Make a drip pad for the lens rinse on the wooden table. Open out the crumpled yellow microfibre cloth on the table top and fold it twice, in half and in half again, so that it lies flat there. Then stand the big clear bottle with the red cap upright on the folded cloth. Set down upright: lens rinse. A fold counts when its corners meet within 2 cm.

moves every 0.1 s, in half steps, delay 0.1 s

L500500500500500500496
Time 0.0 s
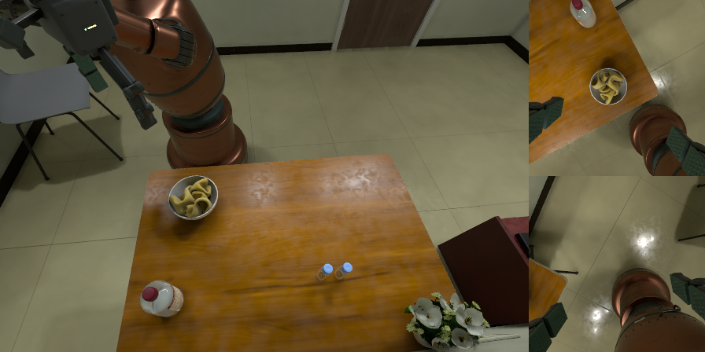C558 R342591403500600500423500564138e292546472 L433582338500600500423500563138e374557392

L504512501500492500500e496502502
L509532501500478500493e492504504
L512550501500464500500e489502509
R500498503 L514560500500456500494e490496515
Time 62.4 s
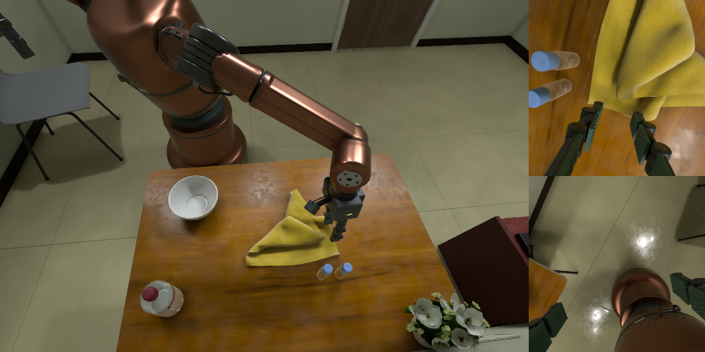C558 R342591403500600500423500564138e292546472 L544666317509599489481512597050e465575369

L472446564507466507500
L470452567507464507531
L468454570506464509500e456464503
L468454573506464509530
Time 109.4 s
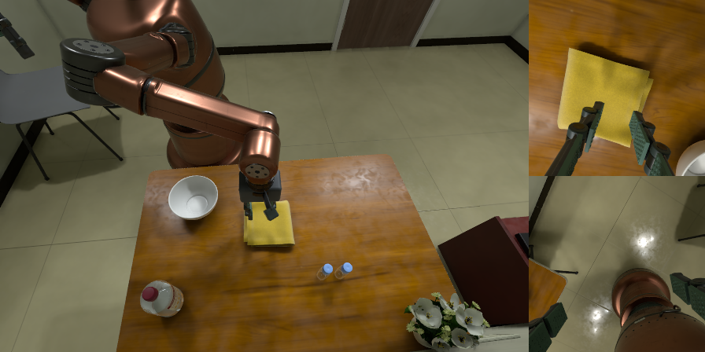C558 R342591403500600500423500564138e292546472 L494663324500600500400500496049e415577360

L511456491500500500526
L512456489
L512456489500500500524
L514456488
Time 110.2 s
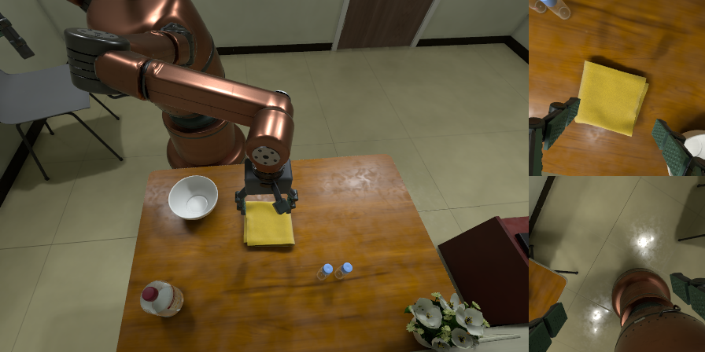C558 R342591403500600500423500564138e292546472 L498649320499600499400499496109e419574360

hold
hold
hold
L491514513500500500493
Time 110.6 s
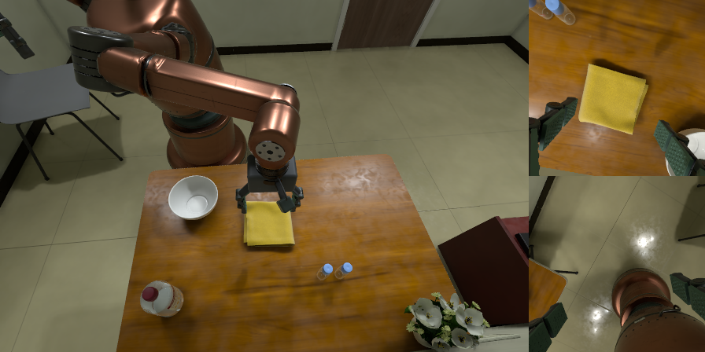C558 R342591403500600500423500564138e292546472 L500645319499600500400499496110e421573361

L482530526500500500480
L469554544
L461568556500500500471e451498507
L455578564
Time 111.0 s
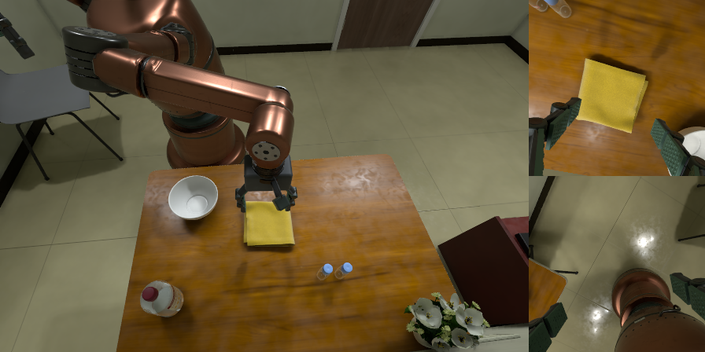C558 R342591403500600500423500564138e292546472 L496651324499600499400499496094e415573361

L455578564500500500481
L461568556
L469554544
L480532528
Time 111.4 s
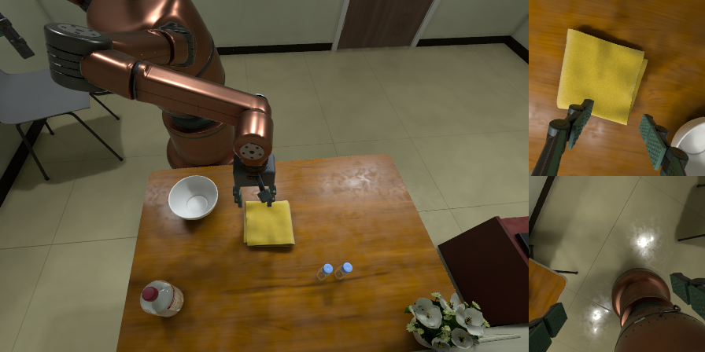C558 R342591403500600500423500564138e292546472 L489664334499600499400499496070e407574362

hold
hold
hold
hold
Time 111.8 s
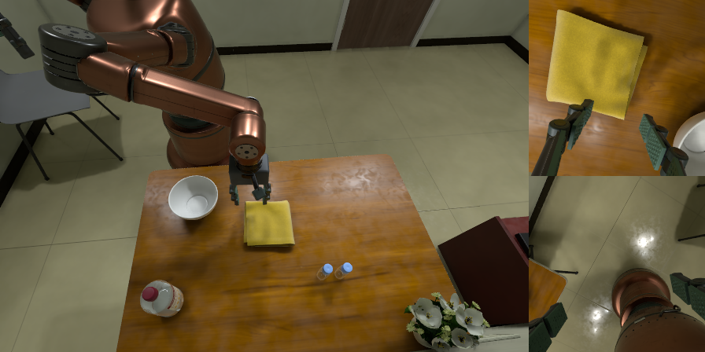C558 R342591403500600500423500564138e292546472 L487667337499600499400499496070e406574362

hold
L496506485501500491489
L490516469502500484475
L486524451502502477500
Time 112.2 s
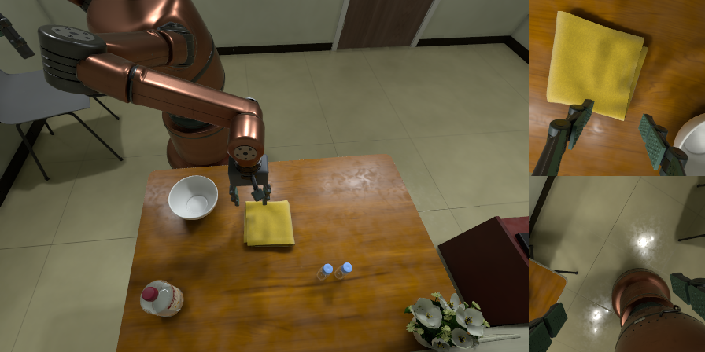C558 R342591403500600500423500564138e292546472 L487668334503600500400503496063e403576362

L485528445501502474474
L487530452500502476500
L488534462499500480500
L493534475499500487500
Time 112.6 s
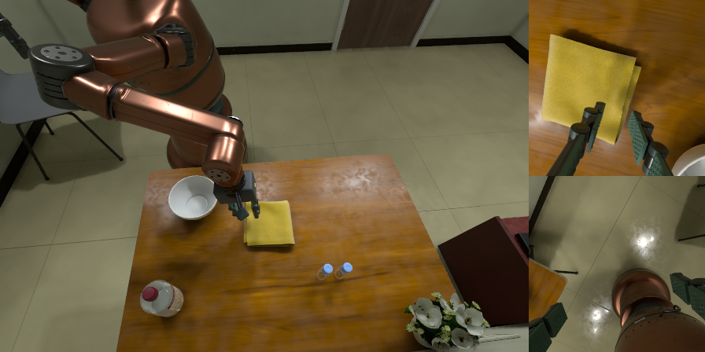C558 R342591403500600500423500564138e292546472 L484674326517598501402517497037e394585361

L496536488
L499534494e498514496
L498534499e503512495
L500522500e501504498
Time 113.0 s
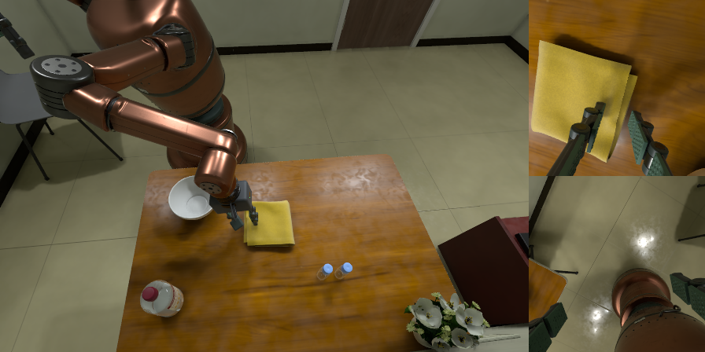C558 R342591403500600500423500564138e292546472 L484680324520598501402520497037e393589361

hold
hold
hold
L500502500500500500463
hold
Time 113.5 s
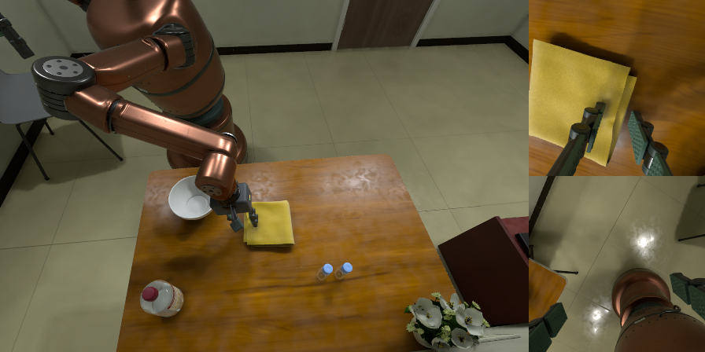C558 R341591403500600500423500564138e292546472 L484681324520598501402520497037e393590360

hold
hold
hold
hold
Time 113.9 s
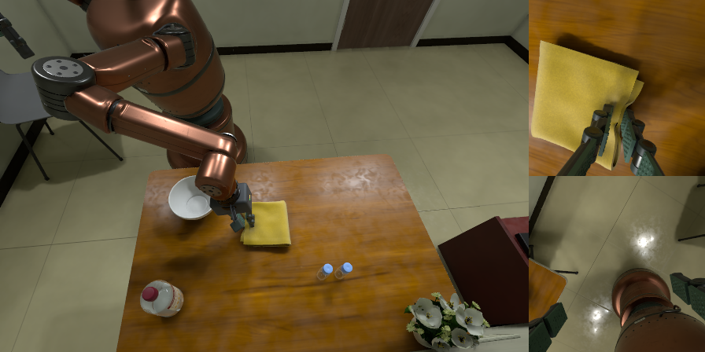C558 R342591403500600500423500564138e292546472 L484681324520598501402520497013e393590360

L499502502
L499502502
hold
hold
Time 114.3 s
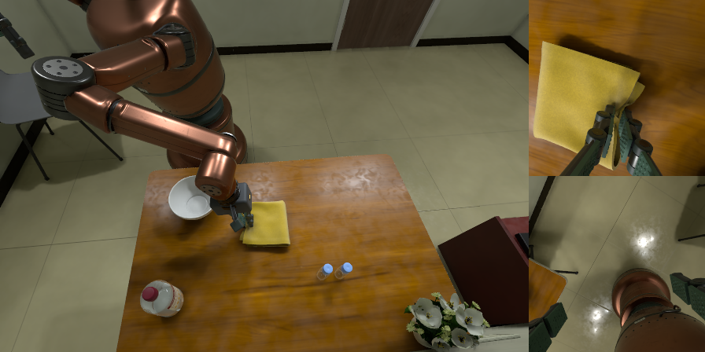C558 R342591403500600500423500564138e292546472 L484681324521598500402521497009e393590360

hold
hold
L506490502
L513474502
L523462502
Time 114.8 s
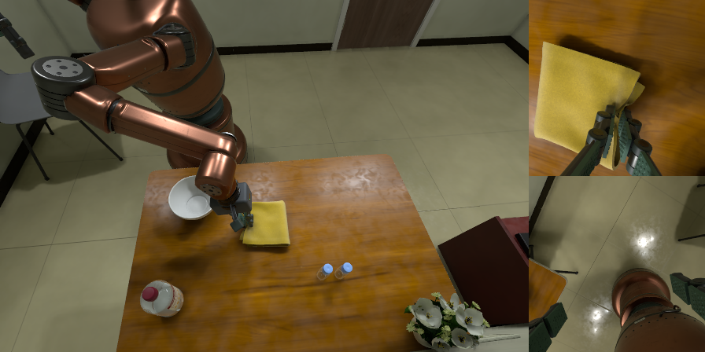C558 R342591403500600500423500564138e292546472 L484680324520598501402520497008e394589360

L530456502
L538456502
L538462502
L528474502
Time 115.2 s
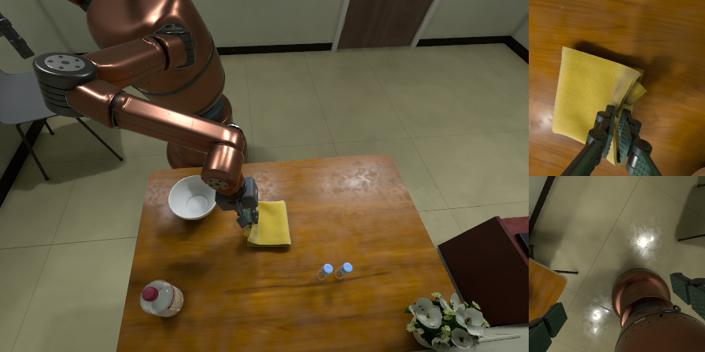C558 R342591403500600500423500564138e292546472 L489674324520598501402520497008e396587360

hold
L504496501
hold
hold
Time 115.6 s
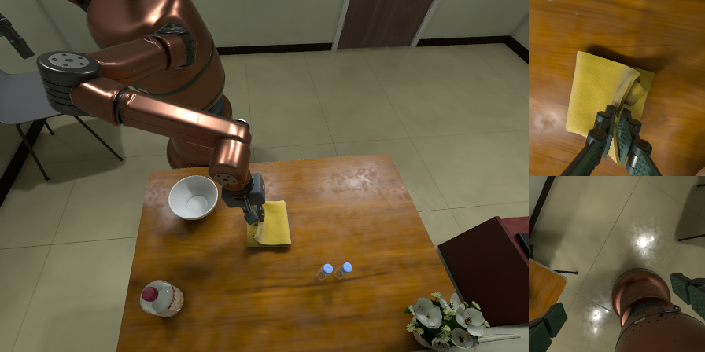C558 R342591403500600500423500564138e292546472 L492671324520598501402520497008e399586359

L487508501
L476518500
L466526500
L467530499
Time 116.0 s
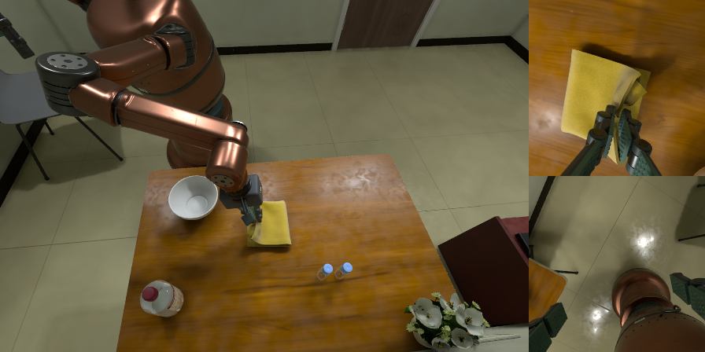C558 R342591403500600500423500564138e292546472 L489673324520598501402520497008e397587360

L471534499
L477534501e486508502
hold
L493510500
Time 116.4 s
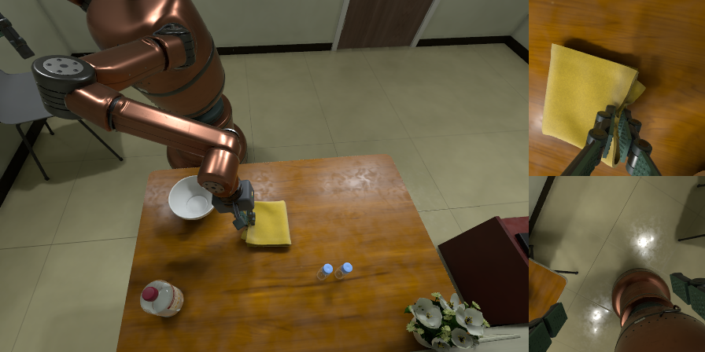C558 R342591403500600500423500563138e292546472 L485679324520598501402520497008e394589360

hold
hold
hold
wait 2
L500498503500500500518
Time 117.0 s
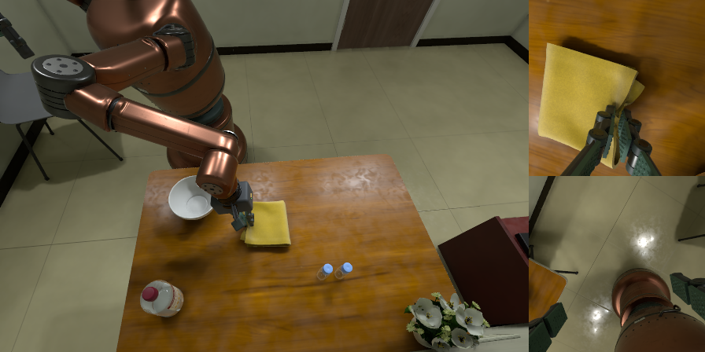C558 R342591403500600500423500564138e292546472 L485679324520598501402520497008e394589360

hold
hold
hold
hold
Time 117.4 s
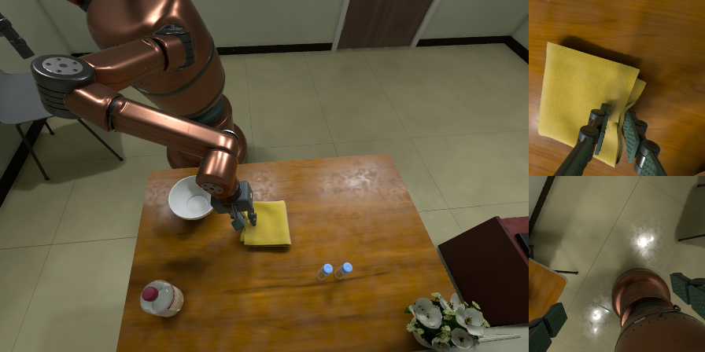C558 R342591403500600500423500564138e292546472 L485679324520598501402520497026e394589361

hold
L500498500500500500504
hold
L498490499500500500514
L494476501
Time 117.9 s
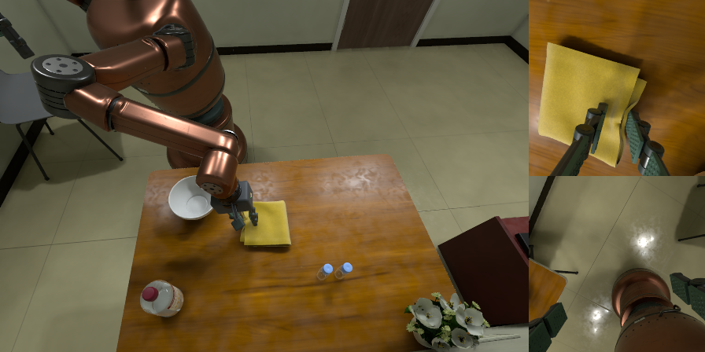C558 R342591403500600500423500564138e292546472 L485679324520598501402520497034e393589361

L490464500500500500516
L490458500
L492466501
hold
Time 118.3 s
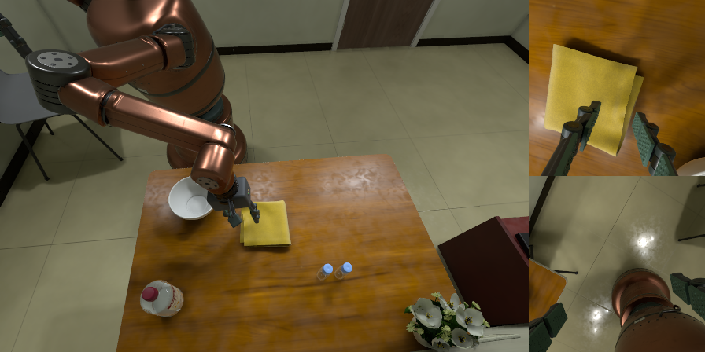C558 R342591403500600500423500564138e292546472 L483673324520598501402520497050e392586362

L497492500
hold
hold
hold
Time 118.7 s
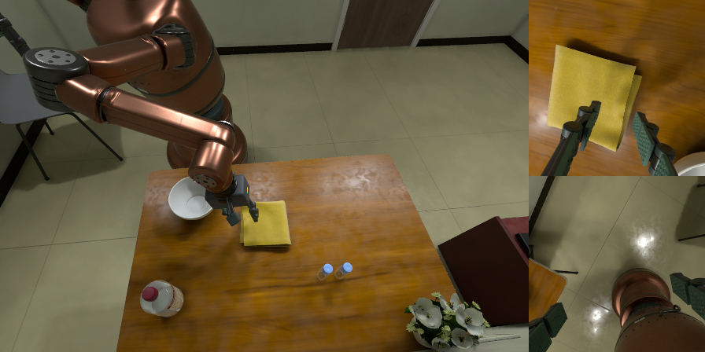C558 R342591403500600500423500564138e292546472 L483672324520598501402520497050e391586362

L500514500499500502497
L499530502499500502496
L499542502
L499542502500500503500
L500536500
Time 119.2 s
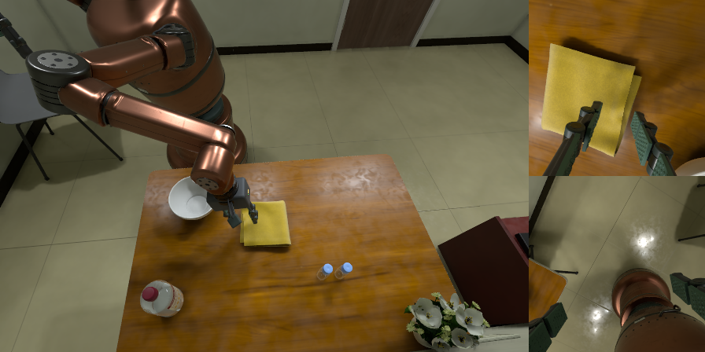C558 R342591403500600500423500564138e292546472 L483677324519598501402519497046e392588361

L500530500
L500518500
hold
hold
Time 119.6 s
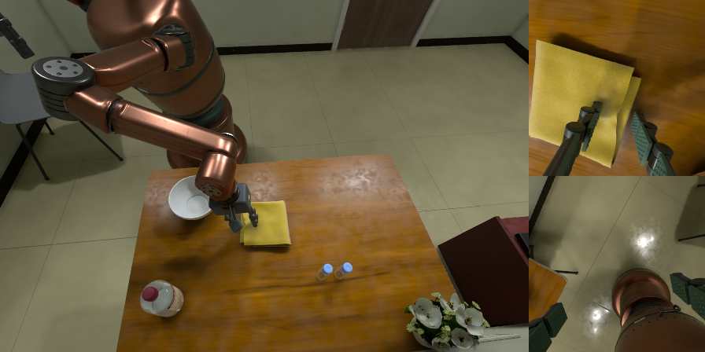C558 R342591403500600500423500564138e292546472 L483681324519598501402519497046e393590360

hold
L503502502500500500493
L506500502500500500486
L509498501
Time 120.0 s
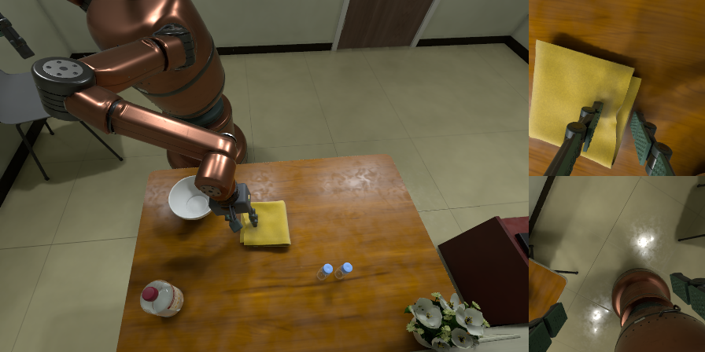C558 R342591403500600500423500564138e292546472 L483681324519598501402519497041e393590360

L509498501499500502488
L509498501
L509500501e511492498
Le508494499
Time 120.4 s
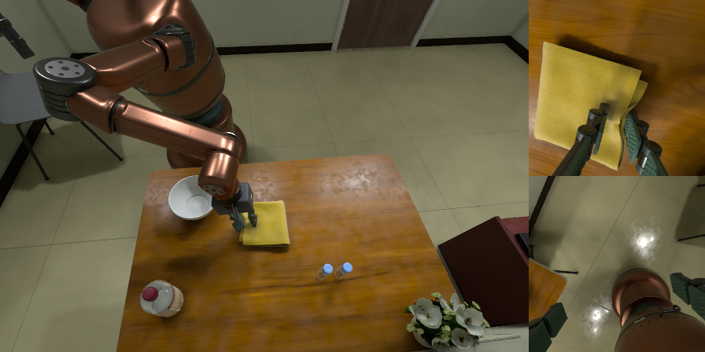C558 R342591403500600500423500564138e292546472 L485681324519598500402519496026e394590360

hold
hold
L502496501500500500497
L502492501500500500490
L506492502
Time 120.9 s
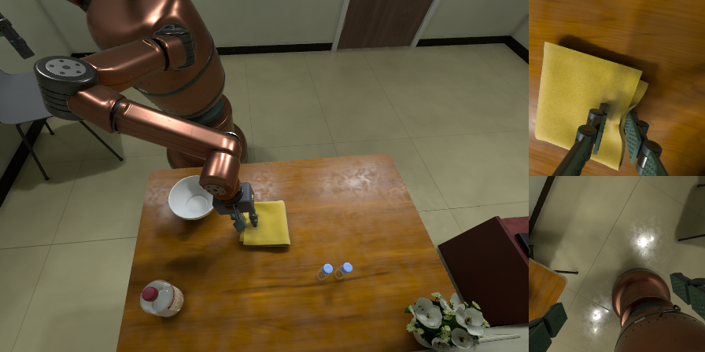C558 R341591403500600500423500564138e292546472 L485681324519598500402519497026e395589360

L509494501500500500490
L513496499500500500492
L513496499
L510496500500500500496
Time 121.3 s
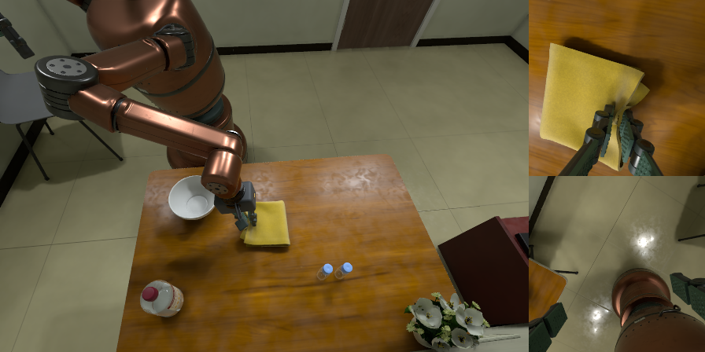C558 R342591403500600500423500564138e292546472 L486680324519598500402519497011e396589360

L506498502
hold
L500500503500500500495
L500500503500500500495
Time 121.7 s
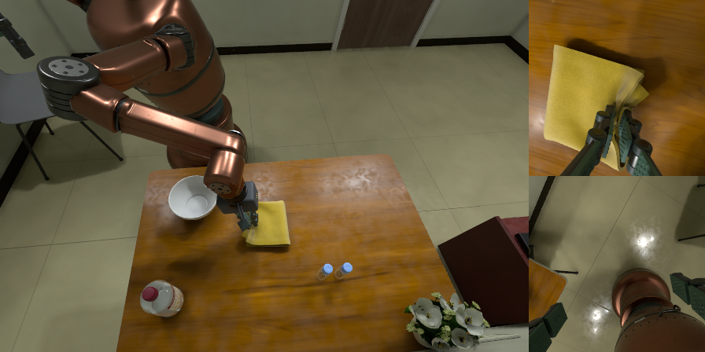C558 R342591403500600500423500564138e292546472 L487680324519598500402519497009e397589359

hold
L500500500
hold
hold
hold
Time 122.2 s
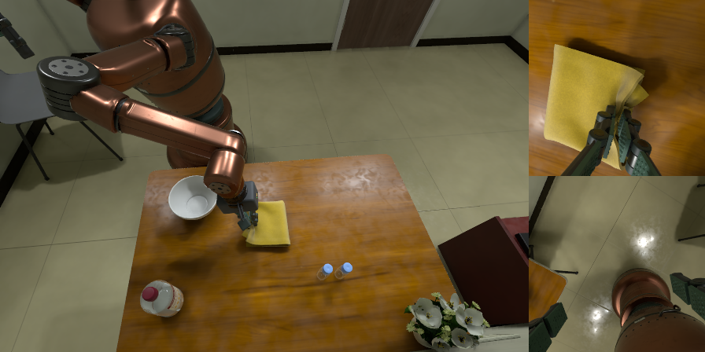C558 R342591403500600500423500564138e292546472 L488680324519598501402519497007e397589359

L509484501
L519468501
L530454502
L538452502
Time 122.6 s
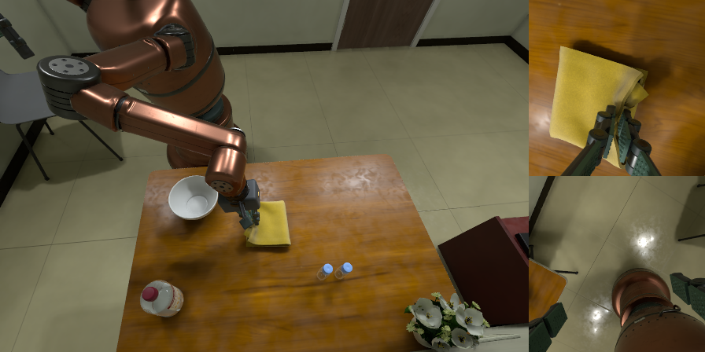C558 R342591403500600500423500564138e292546472 L490675324519598501402519497007e398587359

L542454503
L540462502
L528474502
hold
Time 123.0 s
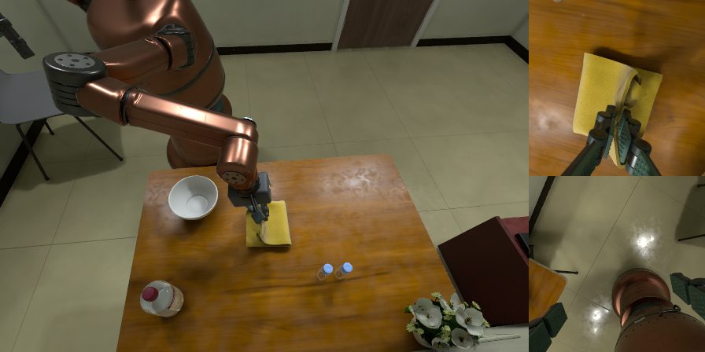C558 R342591403500600500423500564138e292546472 L497669324518598501402518497007e404585358

hold
hold
hold
L490510500499500512500
L481520499500500524500
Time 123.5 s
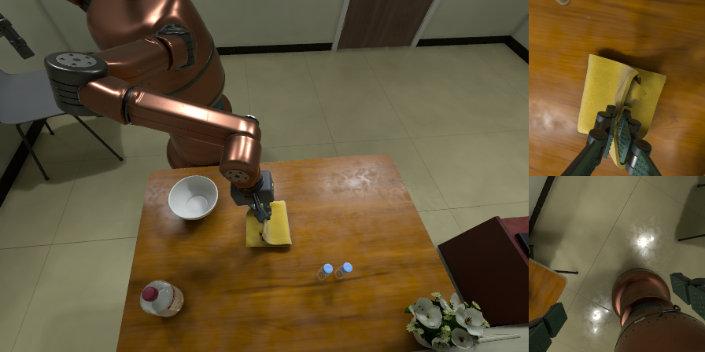C558 R342591403500600500423500564138e292546472 L497668325519598501402519497007e404585358

L476528500497500535500e564472496
L474528499498500538500e572474495
L476530500499500533500e567482496
L478532499498500528500
